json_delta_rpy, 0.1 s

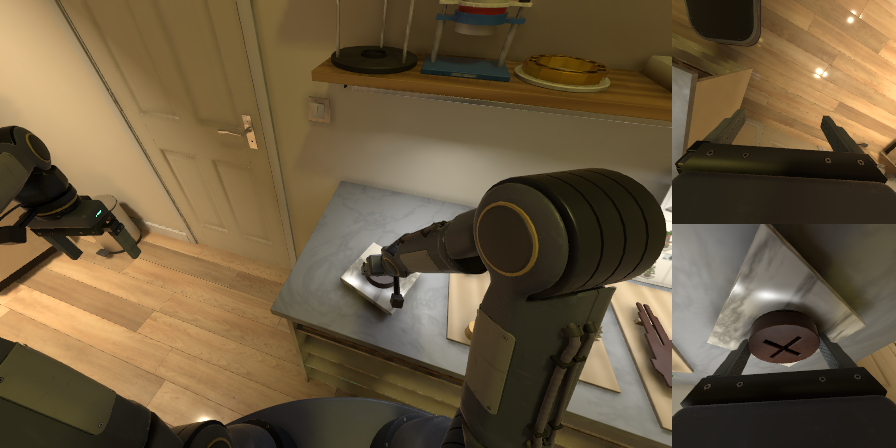R 472 -143 912, 46 2 -89, -4 100 0, 95. L 399 463 1102, 0 0 -100, 0 100 0, 110. Base. Camera 55 -1 1521, 70 -2 -71, -3 -100 0

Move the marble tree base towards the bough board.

{"right": {"position": {"x": -7.7, "y": 0.9, "z": -1.6}, "grip": 0.78}}
